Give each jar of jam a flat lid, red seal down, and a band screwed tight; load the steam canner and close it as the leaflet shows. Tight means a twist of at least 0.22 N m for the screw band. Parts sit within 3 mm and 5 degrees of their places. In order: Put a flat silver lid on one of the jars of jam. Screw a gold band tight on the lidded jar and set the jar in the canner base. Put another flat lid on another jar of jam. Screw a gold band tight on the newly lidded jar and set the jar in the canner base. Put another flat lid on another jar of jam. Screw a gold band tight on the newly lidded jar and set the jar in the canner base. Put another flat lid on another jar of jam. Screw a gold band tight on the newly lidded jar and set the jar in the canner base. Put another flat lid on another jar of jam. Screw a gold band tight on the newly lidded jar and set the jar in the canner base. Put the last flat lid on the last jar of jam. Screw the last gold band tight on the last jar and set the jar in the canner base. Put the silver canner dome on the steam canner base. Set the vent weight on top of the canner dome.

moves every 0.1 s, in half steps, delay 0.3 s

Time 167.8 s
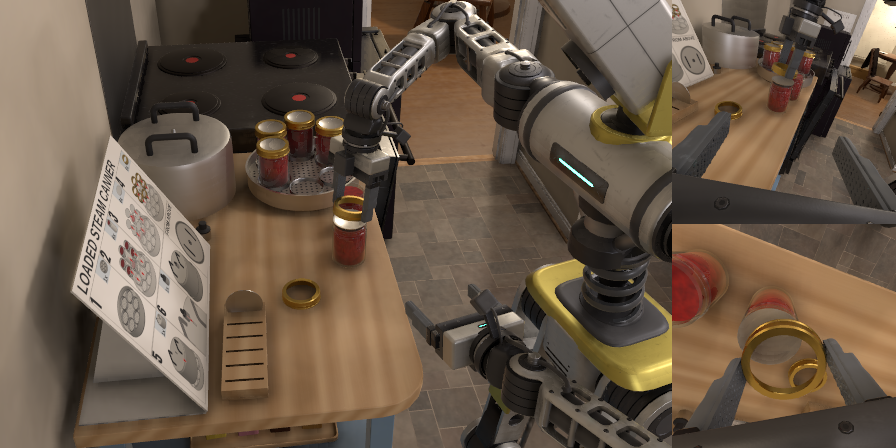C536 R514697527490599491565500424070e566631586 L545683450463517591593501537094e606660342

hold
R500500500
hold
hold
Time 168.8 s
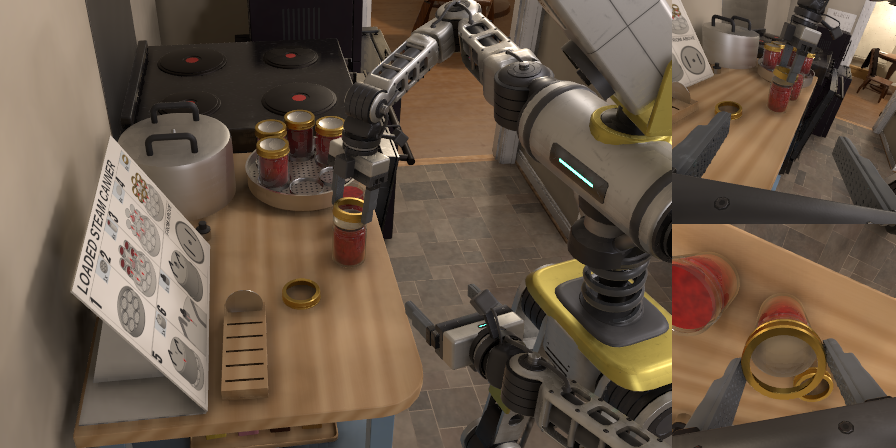C536 R514701528490599492567500425070e566630586 L544683450463517591593501537094e606660342

R493500496502500497500
R497502498504500493500
R498502499508500491500
R499504497511500490500
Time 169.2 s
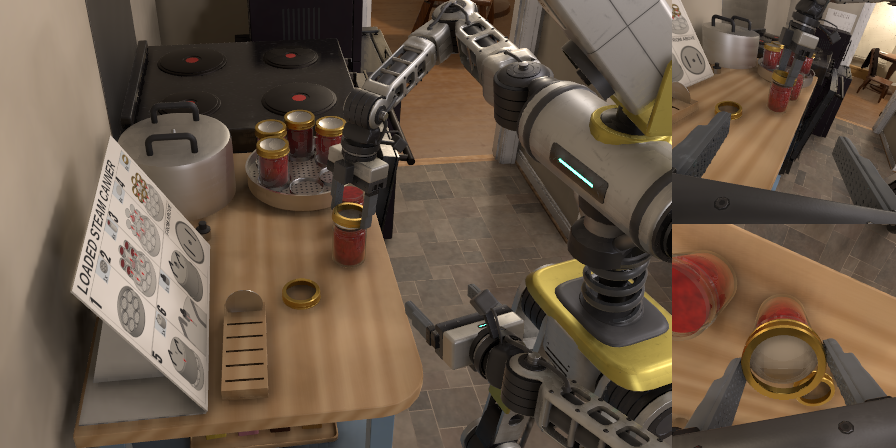C536 R514702528490599492567500425070e564631585 L545683450463517591593501537094e606660342

R500506500508500491500
R502506501507500493500
R502506501
R502506501
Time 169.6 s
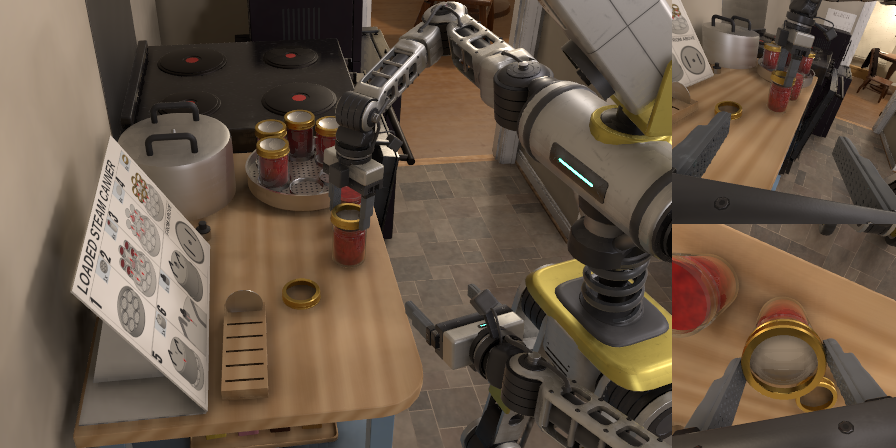C536 R513703527497600498567500425070e558632584 L545683450463517591593501537094e606660342

hold
hold
hold
R500502500500512500500
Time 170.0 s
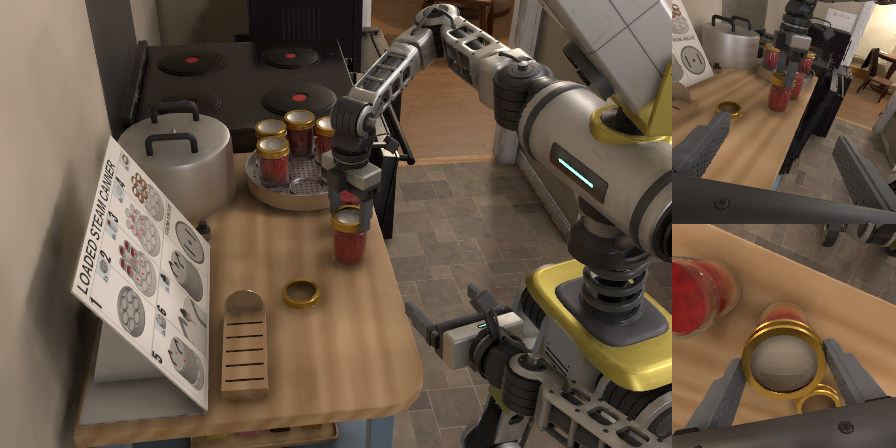C536 R514704528500600500567500425070e556632583 L545683450463517591593501537094e606660342

R500504500500534500500
R500504500500558500500
R500504500500578500500
R500506500500590500500
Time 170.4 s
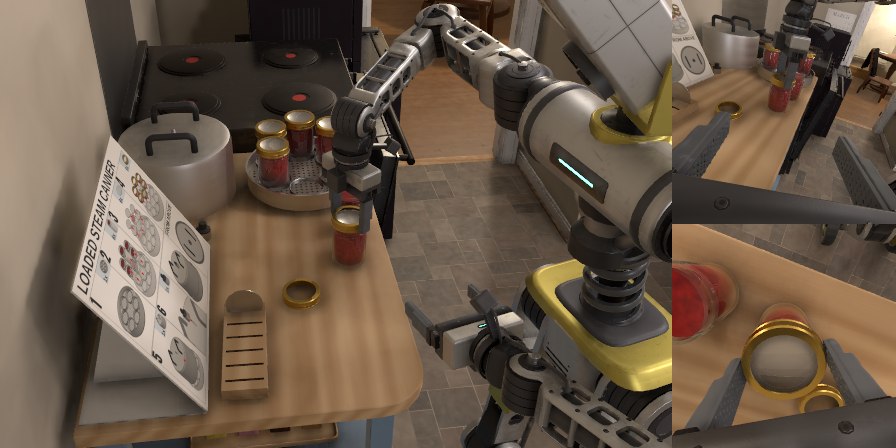C536 R514705528500600500558500418070e556632583 L545683450463517591593501537094e606660342

R500508500500594500500
R500508500500594500500
R500506500500594500500
R500506500500596500500
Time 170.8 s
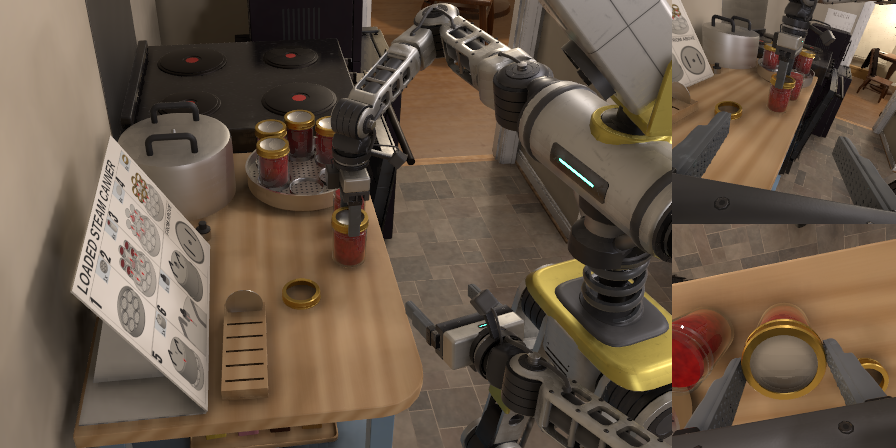C536 R514705528500600500499500400070e556632583 L545683450463517591593501537094e606660342

R500504500500596500500
R500504500500594500500
R500504500500594500500
R500506500500594500500
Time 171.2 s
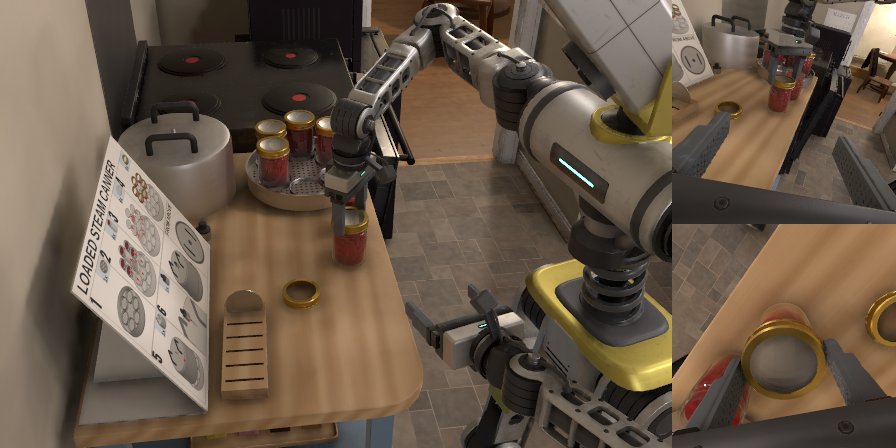C536 R514705528500600500435501424070e556632583 L545683450463517591593501537094e606660342

R500506500500594500500
R500504500500594500500
R500504500500594500500
R500504500500594500500
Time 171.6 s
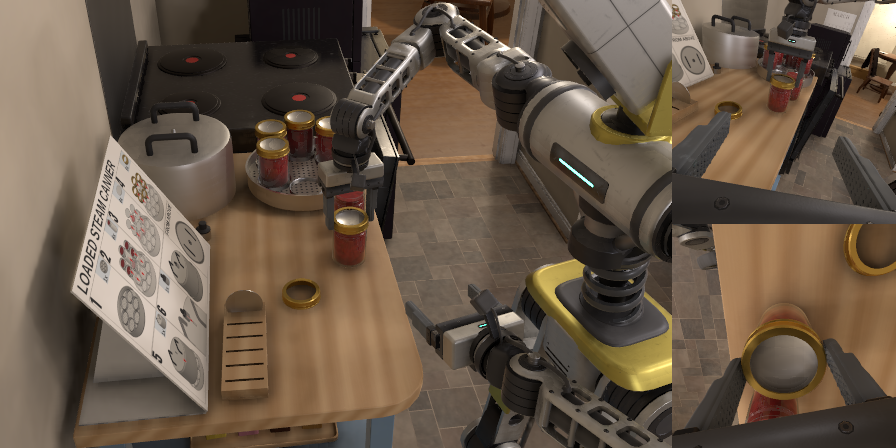C536 R514705528500600500402500483070e556631583 L545683450463517591593501537094e606660342

R500506500500594500500
R500506500500594500500
R500504500500596500500
R500504500500596500500
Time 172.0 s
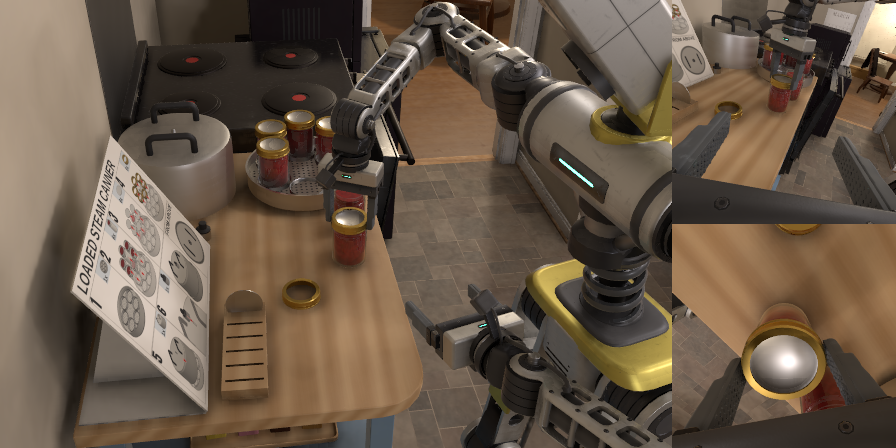C536 R514705528500600500413500550070e556631583 L545683450463517591593501537094e606660342

R500504500500594500500
R500506500500594500500
R498506499501594498500
R500504500501594498500
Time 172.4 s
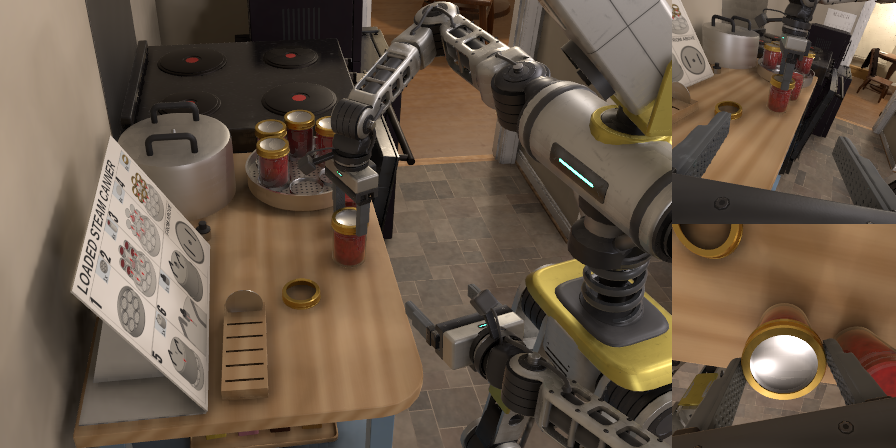C536 R514705528500600500465500594070e556631583 L545683450463517591593501537094e606660342

R500504500500594500500
R499506502500594500500
R499506502501594498500
R499504502501594498500
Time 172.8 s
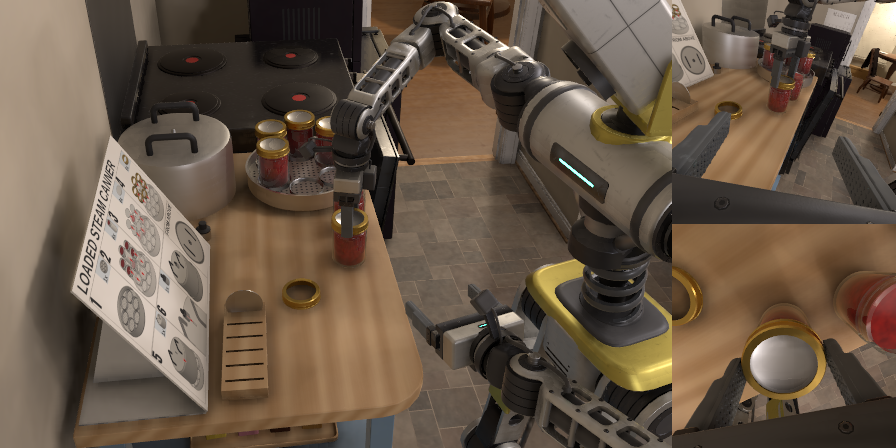C536 R514706528500600500533500594070e556631583 L545683450463517591593501537094e606660342

R499506502500596500500
R499506502500596500500
R499506502501590498500
R499504502501582498500
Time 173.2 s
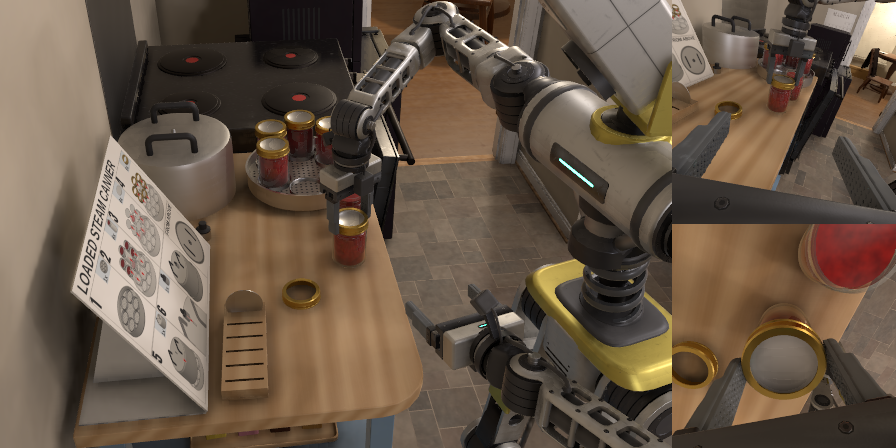C536 R514706528500600500586500551070e556631583 L545683450463517591593501537094e606660342

R499504502501566498500
R501506503500544500500
R502506501500524500500
hold
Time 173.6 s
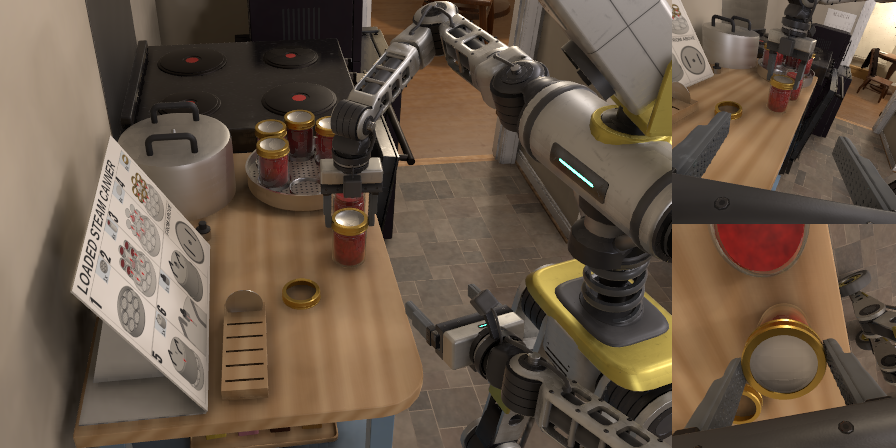C536 R514706528500600500600500495070e556631583 L545683450463517591593501537094e606660342

hold
hold
R500486500
R499460502501496498500
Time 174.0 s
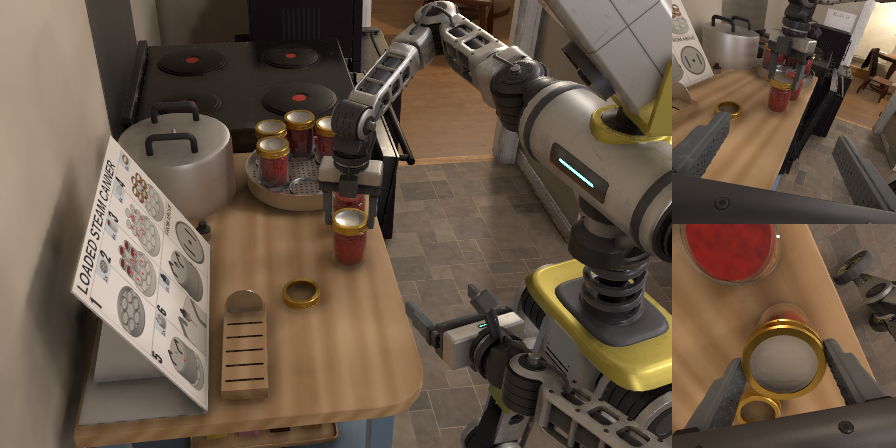C536 R514706528500600500599500484070e556631583 L545683450463517591593501537094e606660342

R497418501500476500500
R501388498500450500500
R504378490499420502500
R508388479499398502500
R518414459500386500500
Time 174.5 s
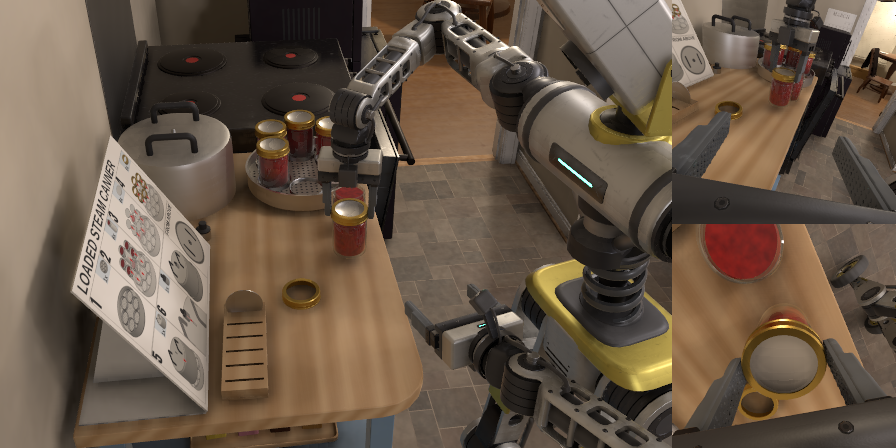C536 R514694528501600500600499495070e558629584 L544683450463517591593500537094e606660342

R523442444500384500500
R520464449500384500500
R516476463498384499500
R510486476498386499500
